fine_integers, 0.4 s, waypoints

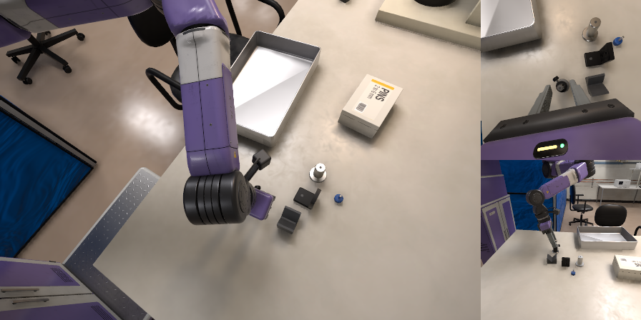R 397 -510 63, 33 4 -94, 11 -99 0, 44. Camera 260 -643 663, 29 32 -90, 54 -83 -12
39691,-51002,6259,-30715,-1669,-5275,4360

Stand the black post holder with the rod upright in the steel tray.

40073,-50957,4656,-31306,-2783,9,4360
